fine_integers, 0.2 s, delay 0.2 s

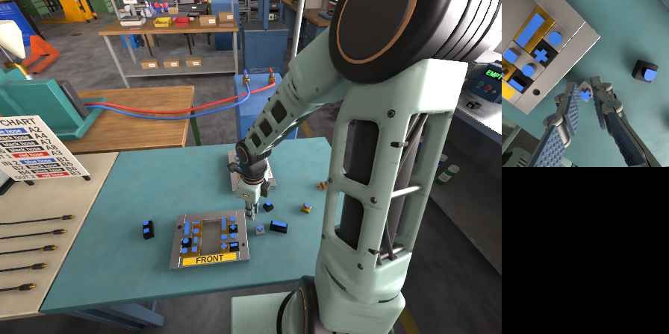R 362 94 103, -1 0 -100, 87 -49 -1, 18. Base. Camera 0 128 702, 69 -6 -72, -8 -100 0
36172,9369,10287,-27052,-15791,119,1837,0,0,0

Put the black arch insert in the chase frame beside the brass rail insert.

43106,3779,9645,-29962,-9536,137,1888,-6,19,-1
